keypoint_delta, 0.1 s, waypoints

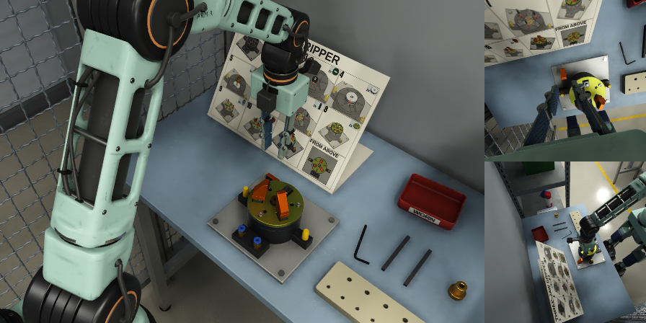R 74 697 684, 1 100 0, 78 0 -63, 32. Base. Camera 867, 0 74 67, 100 -1 0

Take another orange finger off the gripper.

R506479435484500474515500524 B500500500
